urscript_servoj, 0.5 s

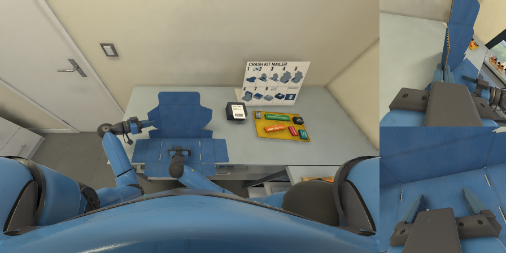R joints -60 -6 110 -41 -78 60, 401 57 22, 74 0 -67, 0 -100 0, 94. L joints 29 3 109 71 -98 -48, 500 213 147, 46 -82 -35, -75 -57 34, 6. Torso joints 685. Base. Head 0 58. Camera 98 0 747, 53 0 -85, 0 -100 0
servoj([-1.0530, -0.1132, 1.9130, -0.7222, -1.3627, 1.0514]) # right
rq_move(0) # right
servoj([0.5127, 0.0582, 1.9008, 1.2375, -1.7057, -0.8364]) # left
rq_move(238) # left
set_torso([0.685])
set_base([0.000, 0.000, 0.0000])
set_head([0.0001, 1.0127])

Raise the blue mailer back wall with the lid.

servoj([-1.0422, -0.1156, 1.8954, -0.7051, -1.3511, 1.0516]) # right
servoj([0.5340, 0.0380, 1.9296, 1.2594, -1.7351, -0.9111]) # left
rq_move(240) # left
set_base([0.000, 0.000, -0.0001])
